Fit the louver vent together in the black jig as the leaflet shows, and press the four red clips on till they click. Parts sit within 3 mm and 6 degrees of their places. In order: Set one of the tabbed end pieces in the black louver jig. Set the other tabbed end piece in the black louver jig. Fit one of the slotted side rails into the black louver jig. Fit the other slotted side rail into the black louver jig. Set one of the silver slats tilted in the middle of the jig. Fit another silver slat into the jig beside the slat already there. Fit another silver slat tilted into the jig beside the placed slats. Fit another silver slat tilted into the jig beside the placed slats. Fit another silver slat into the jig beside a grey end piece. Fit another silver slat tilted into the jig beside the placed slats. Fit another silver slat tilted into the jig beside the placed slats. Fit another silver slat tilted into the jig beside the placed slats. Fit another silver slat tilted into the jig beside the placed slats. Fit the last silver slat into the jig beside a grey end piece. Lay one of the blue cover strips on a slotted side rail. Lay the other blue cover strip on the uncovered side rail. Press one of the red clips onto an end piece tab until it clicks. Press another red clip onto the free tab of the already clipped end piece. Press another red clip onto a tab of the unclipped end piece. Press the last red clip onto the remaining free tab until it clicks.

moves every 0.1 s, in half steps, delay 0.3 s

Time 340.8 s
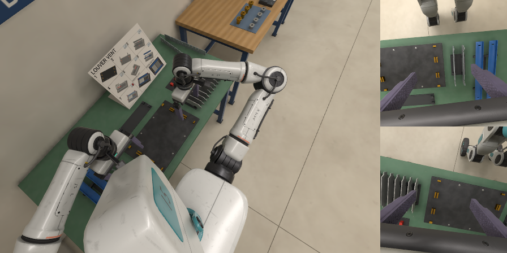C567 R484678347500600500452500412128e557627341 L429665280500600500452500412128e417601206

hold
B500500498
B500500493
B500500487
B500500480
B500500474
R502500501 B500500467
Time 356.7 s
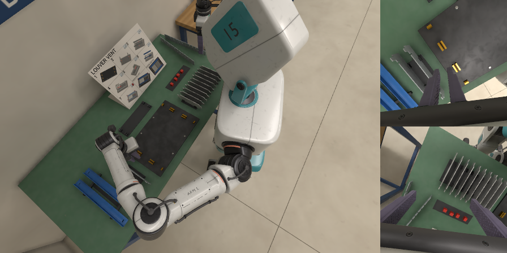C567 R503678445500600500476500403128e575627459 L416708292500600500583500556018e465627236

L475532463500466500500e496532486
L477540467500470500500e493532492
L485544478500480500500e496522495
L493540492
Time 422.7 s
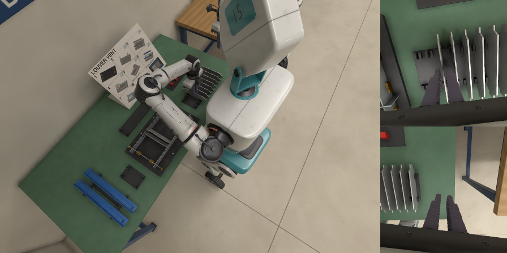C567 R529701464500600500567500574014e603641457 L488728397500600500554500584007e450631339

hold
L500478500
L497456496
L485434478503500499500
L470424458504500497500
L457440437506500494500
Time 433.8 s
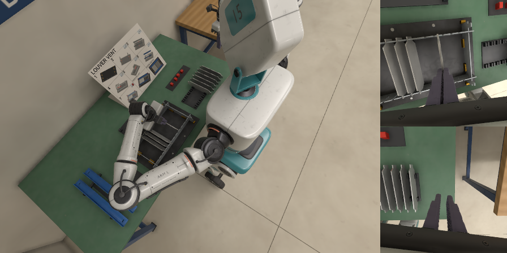C567 R529701464500600500567500574014e603641457 L448707339515596525551471581002e439642250

L441496417507500495500
L444504419507500495500
L448516428505500496500
L464534453504500497500
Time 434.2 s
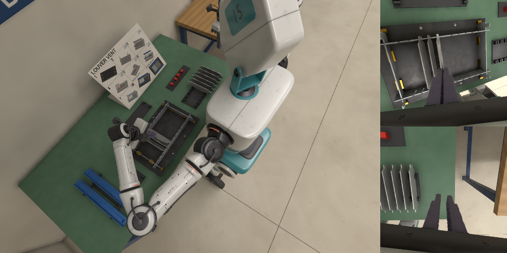C567 R529701464500600500567500574014e603641457 L435706321519593531550464579002e451653233

L482548479504500497500e513514493
L495546497e503508499
L501536507e499504502
L505520507
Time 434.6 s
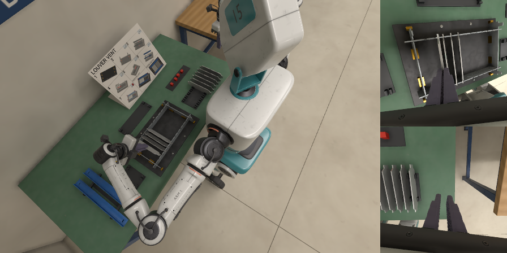C567 R529701464500600500567500574014e603641457 L426712308522591536548458577002e459659227

hold
hold
L498500499
hold
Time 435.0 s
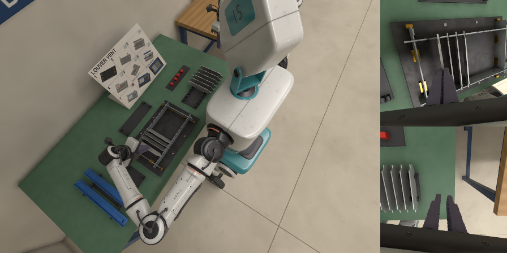C567 R529701464500600500567500574014e603641457 L427718309523591536548458577002e459660227

L499504502
L500506504
L502512505
L503518506
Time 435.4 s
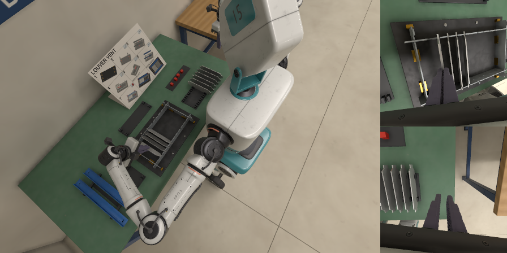C567 R529701464500600500567500574014e603641457 L426718309522591536548457577002e459660227

L504524509
L506526510
L507522508
L504516505
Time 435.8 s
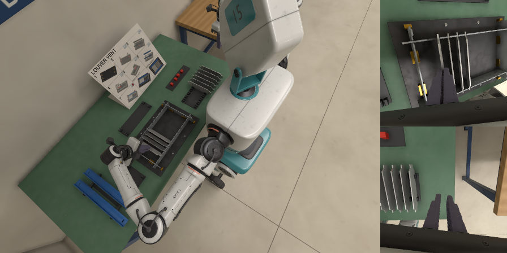C567 R529701464500600500567500574014e603641457 L427721310523590536548457577002e458660227

L503508504
hold
L500502500
hold
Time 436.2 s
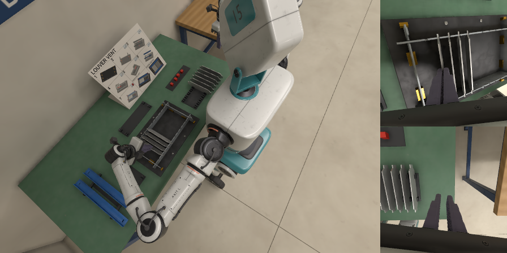C567 R529701464500600500567500574014e603641457 L428726312523590536548457577002e458660227

L500502500500500500511
hold
hold
hold
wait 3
